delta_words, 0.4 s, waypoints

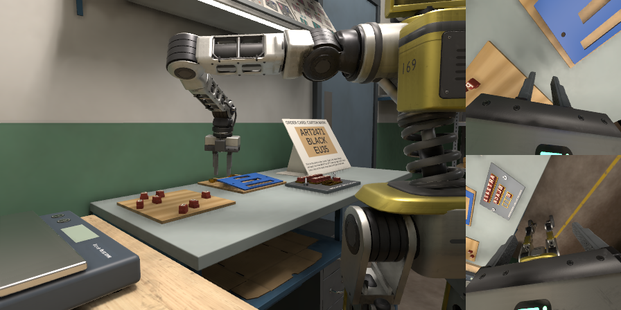R 556 -147 986, 0 100 0, 100 0 -4, 110. L -38 146 970, -3 99 12, 98 5 -17, 32. Base. Camera 227, 0 9 100, 100 2 0

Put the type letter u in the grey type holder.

R right 0 L left 145 down 6 near 45 tipaway 3 ccw 17 tipright 1 B500500500
